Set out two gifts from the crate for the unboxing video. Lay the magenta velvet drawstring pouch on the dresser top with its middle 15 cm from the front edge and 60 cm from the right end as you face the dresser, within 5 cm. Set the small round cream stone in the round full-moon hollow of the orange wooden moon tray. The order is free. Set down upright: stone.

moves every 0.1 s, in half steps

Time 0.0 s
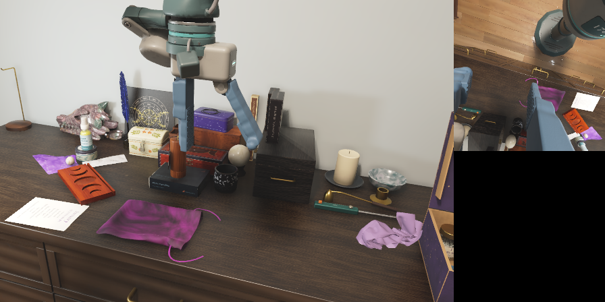C524 R492557374500600500404500527090e436433323

R497498499500500500494
R492506513
R482518538501498502485
R474530565502498506500
R468540582503498508491
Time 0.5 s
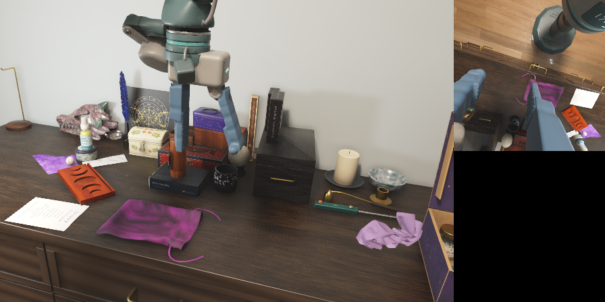C524 R488562384497600500404497527071e439435329

R464546589503496508500
R461548593503496508491
R462554590503496508500
R465564585505498507500
R472576574505498507500
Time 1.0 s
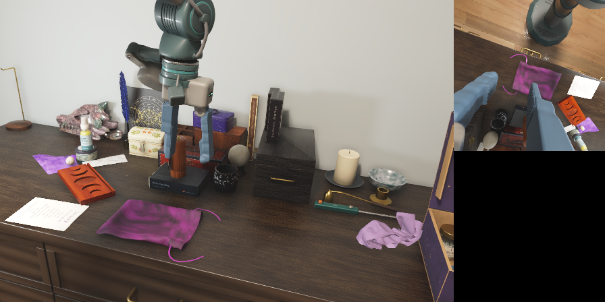C524 R480577407491600501403491524057e445445348

R476586562
R482594549
R484598538
R488590526
R492572518
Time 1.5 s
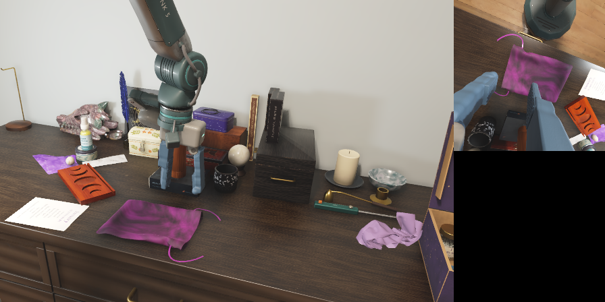C524 R476602418489599501403489523057e451461365

R495546508
hold
R500500500
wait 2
R497498499
hold
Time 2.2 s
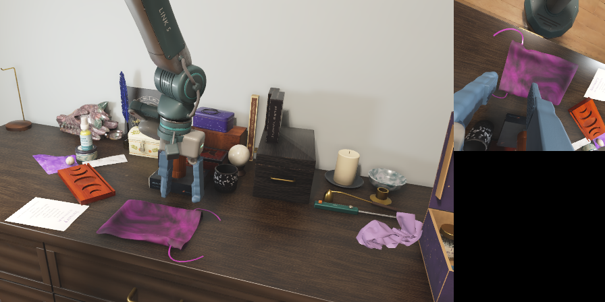C524 R476606419490599502403489523057e452465368

R495496498
hold
hold
hold
R494524496500502500500
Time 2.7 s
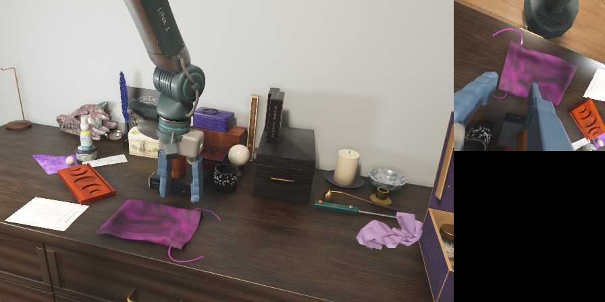C524 R475606419490599502403489523057e452465368

R489554493500504500500
R488578491500506500500
R491580493
R494568496
R497548499
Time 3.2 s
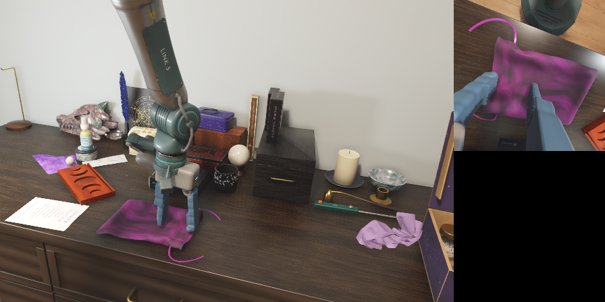C524 R473625418489599502404489526057e456476376

R497524499
hold
hold
hold
hold
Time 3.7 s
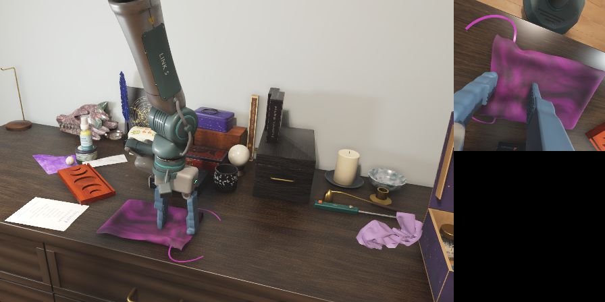C524 R473626418491600503404491526057e456478377

R497506497501500502460
R497506497501500502460
R497506497499500504460
R497508497499500504460
R497506497501500504474
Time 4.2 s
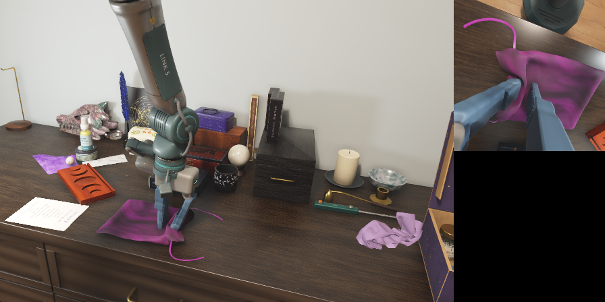C524 R474626418491600503404490526017e456478377

hold
hold
hold
hold
hold
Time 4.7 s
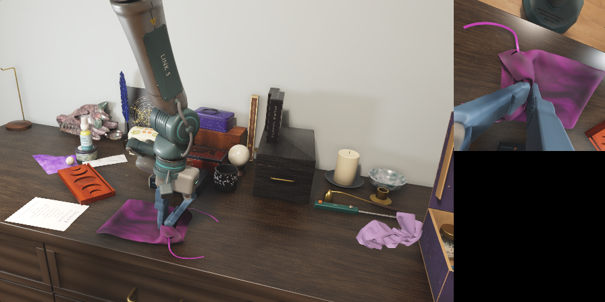C524 R474626418490599503404489526002e456478377

hold
R506478498
R516446496
R526412495
R531394493
R537388495
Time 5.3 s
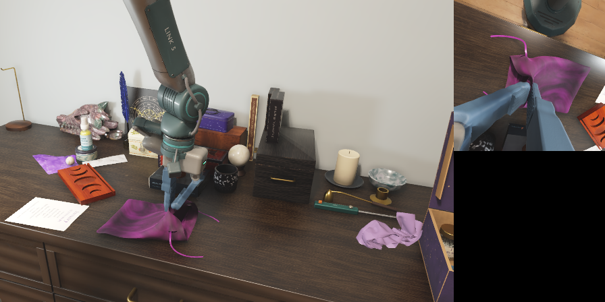C524 R479611417490599504404489526002e455468369

R541390496
R554400495
R573412495
R591438493
R605462492
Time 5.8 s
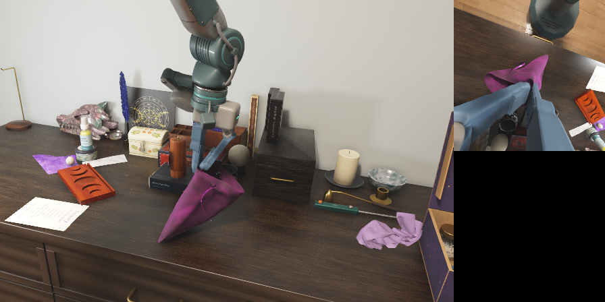C524 R495587416490599503404489526002e458459358

R612490491
R614506493
R609522490
R605532490
R593542488
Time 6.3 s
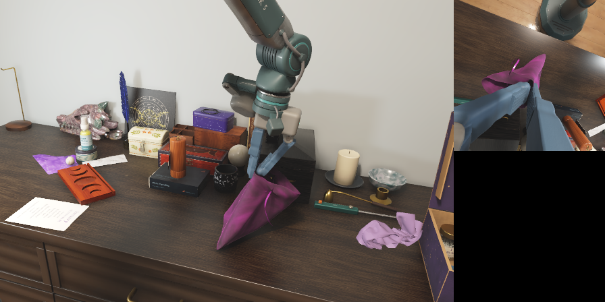C524 R522589414489599503404489526002e473472358

R581550488
R569560486
R562566484
R558570485
R555572487
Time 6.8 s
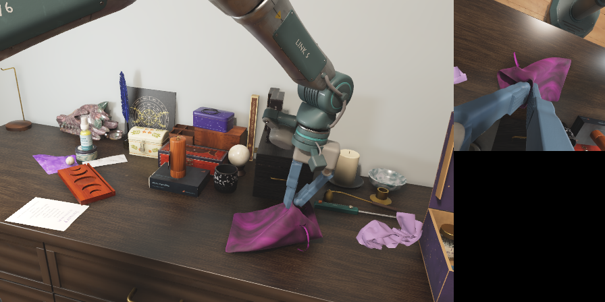C524 R544606410489599503404489526002e486491358

R554574485
R551572484
R544560486
R533546490
R515524495
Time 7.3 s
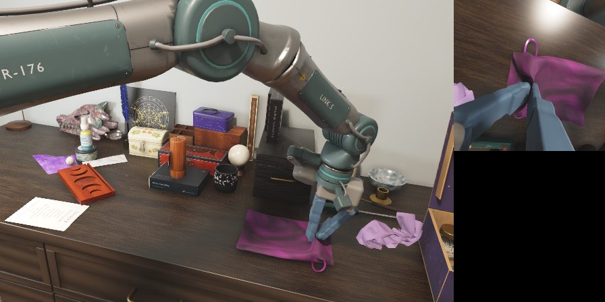C524 R556622407489599503404489526002e494512357

hold
hold
R497496499
hold
hold
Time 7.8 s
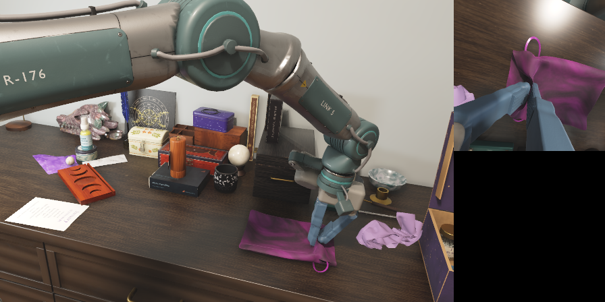C524 R557625406490599503404489526002e495514357

R497496499500500500534
hold
hold
hold
hold
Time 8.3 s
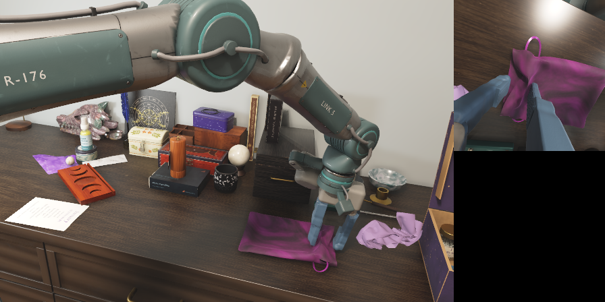C524 R558625406490599503404489526036e495514357

hold
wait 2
R492468501
R484436504
R472406510
R459400515
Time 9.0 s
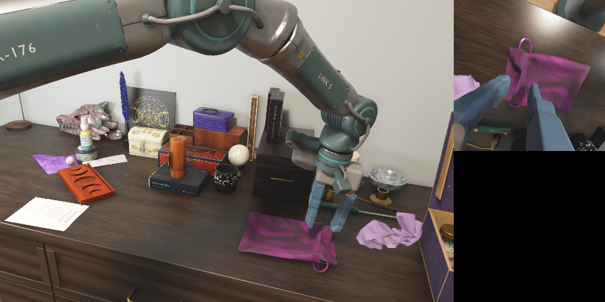C524 R555614408490599503404490526036e492503357

R437412527502502499500
R417436536502504499500
R401466544502506499500
R396484546504506499500
R391494546504506499500
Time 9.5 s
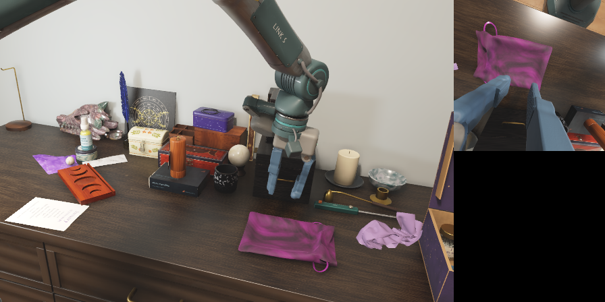C524 R534600418492600506405491530036e479483361

R392494548504506499500
R392496548504506499500
R394496547504504499500
R394496547504504499500
R394496549504506499500
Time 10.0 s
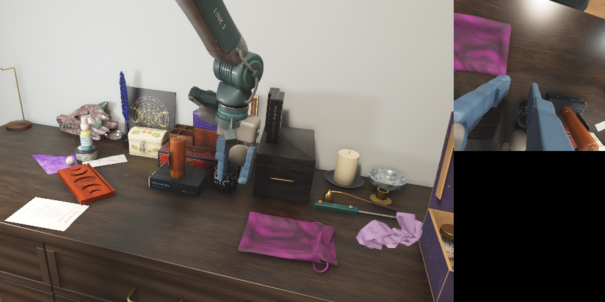C524 R504600433495599509406492534036e464473368

R394496549504506499500
R394496547504506499500
R394496547506506498500
R394496547506506498500
R394496547504504499500
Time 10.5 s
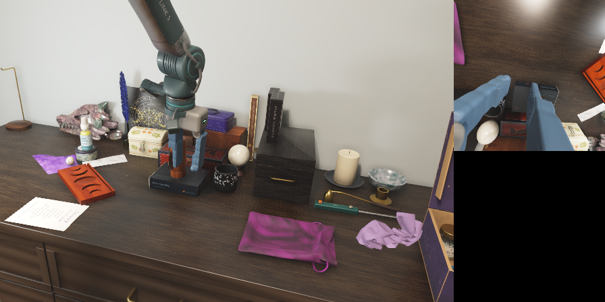C524 R479600444497599513408493539036e449469374

R394496549504504499500
R394496549504506499500
R394496549506506498500
R394496547506506498500
R396496546504506499500
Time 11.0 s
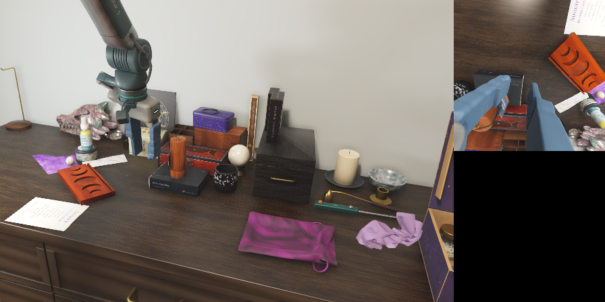C524 R452600458500599516410493543036e433469380

R396496548504506499500
R396496548506504498500
R396496548506504498500
R396496546504506499500
R396496548504506501500
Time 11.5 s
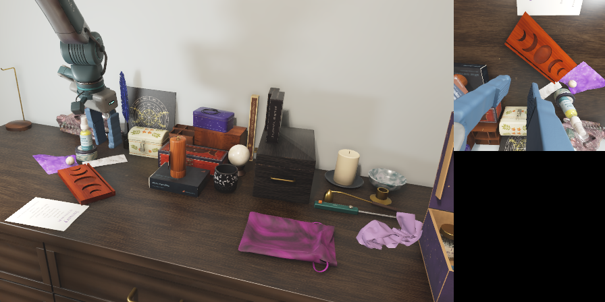C524 R421599472504598519413494548036e417473386

R396498548506506500500
R396500548506504498500
R398506548506504498500
R410524550504504499500
R426542548
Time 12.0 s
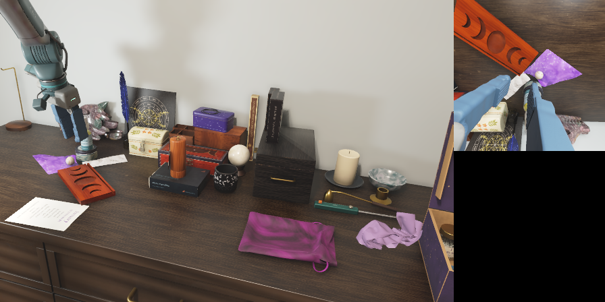C524 R396603486507597522415494552036e402484392

R448552538
R469546526503500501500
R486524514
R497506503
hold
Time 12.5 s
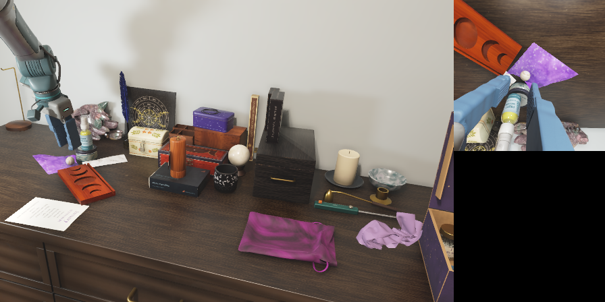C524 R389611491507597522415494552036e397497396

hold
hold
hold
R503496497
R507496495
hold
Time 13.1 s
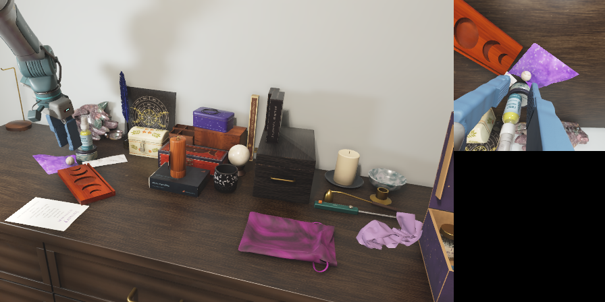C524 R390611491506597523415494552036e397496396

R504496499
hold
hold
R497516499
R492534503
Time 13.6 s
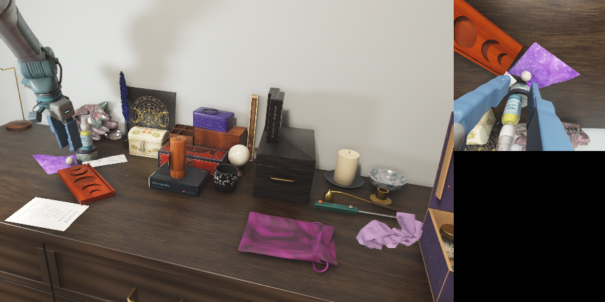C524 R390614491506597522415494552036e397497397

R494548506
R499546509
R502540506503502501500
R503528503
R503512501
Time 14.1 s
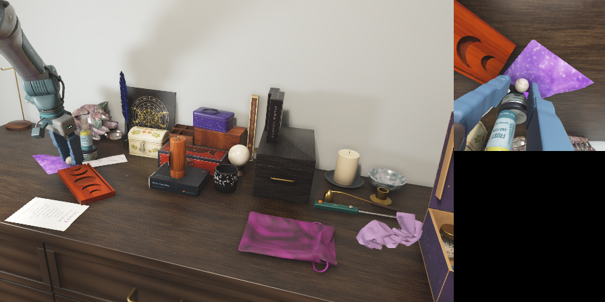C524 R389624494506597523415493552036e397508399

hold
hold
R501496496500500500482
hold
hold
hold
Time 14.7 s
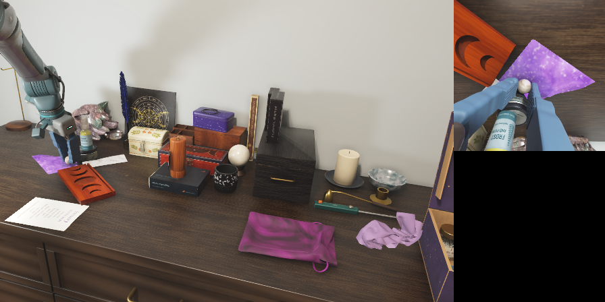C524 R389624494506597523415493552021e397508399

hold
hold
R501496497500500500496
hold
hold
R502480493
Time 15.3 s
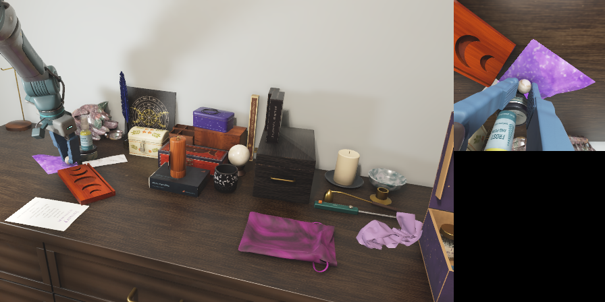C524 R389624494506597523415493552021e397508399

R500460487
R504438477
R513434466
R532444448
R550464433
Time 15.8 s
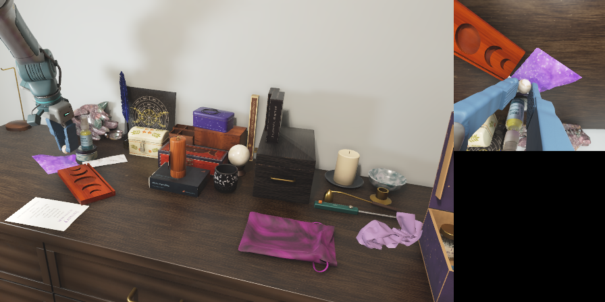C524 R392612487506597524415493552021e398492395

R562482424
R565494426
R560508430
R554518438
R541524453
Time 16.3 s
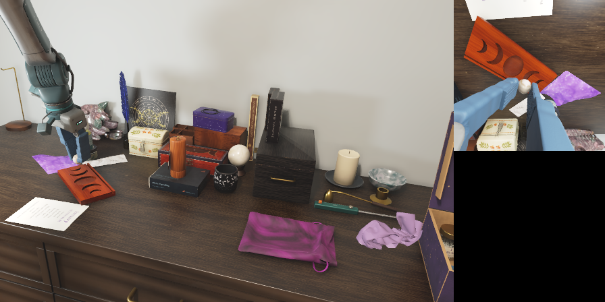C524 R407612469506597523415493552021e406478389

R528524466
R515514482
hold
hold
hold
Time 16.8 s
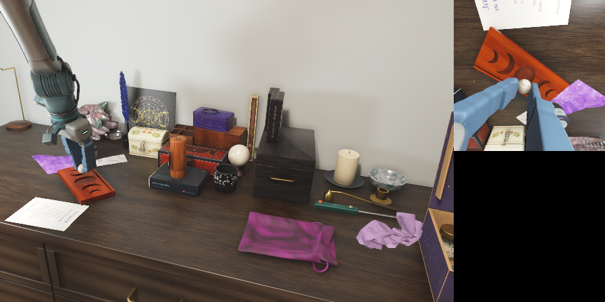C524 R411615465506597523415493552021e408478389

R501512496
R501526496
R501534496
R501526497500498500500
R503514497
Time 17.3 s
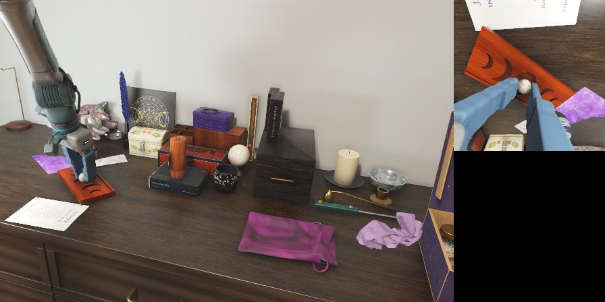C524 R411622464506597522415494552021e408483391

hold
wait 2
R501498497500500500514
R501498497500500500510
hold
hold
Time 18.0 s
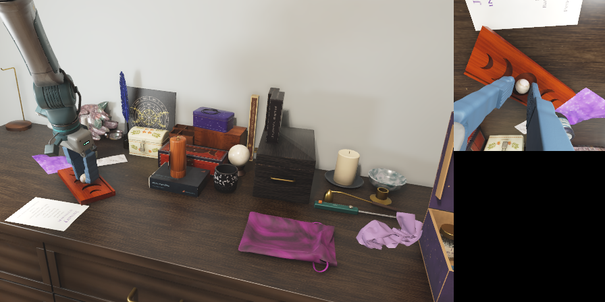C524 R411623464506597522415494552031e409483392

hold
hold
R499488496
R497468492
R495446485500500500507
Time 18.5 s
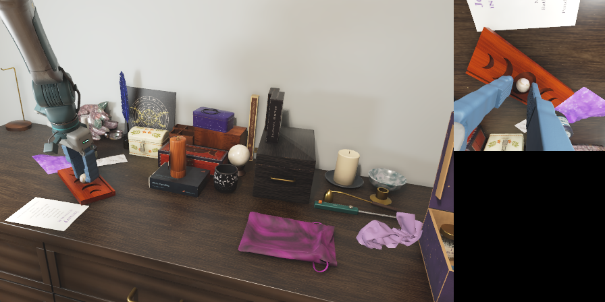C524 R411621464506597522415493552031e408481390

R492430473
R492420460500500500527
R489414446
R488420445500500500520
R491434452
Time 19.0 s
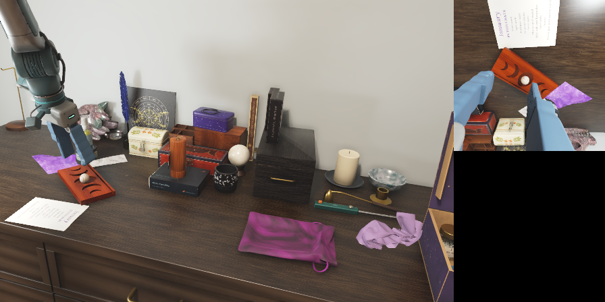C524 R408602455506597523415493552063e407463378

R495458468
R498480484
hold
hold
hold
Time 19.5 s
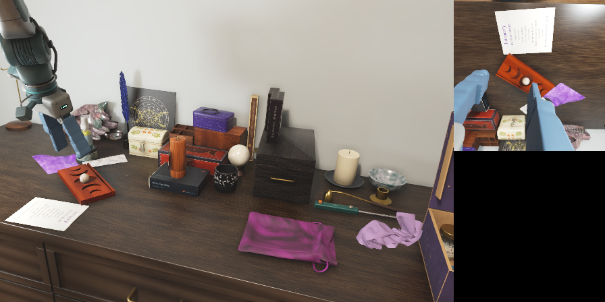C524 R407595450506597523415493552070e407458374

hold
hold
hold
hold
hold
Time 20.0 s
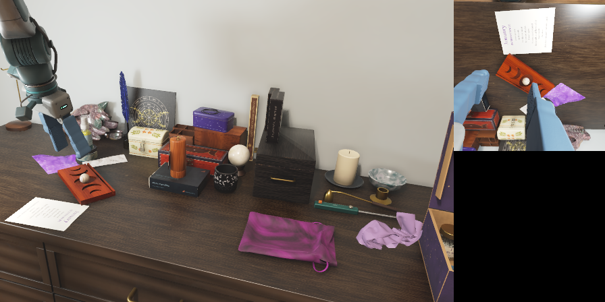C524 R407595450506597523415493552070e407458374

hold
hold
hold
hold
hold
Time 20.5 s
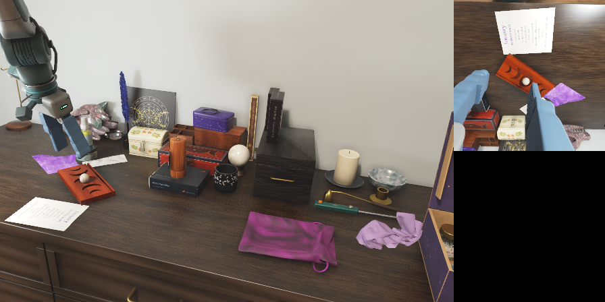C524 R407595450506597523415493552070e407458374

done
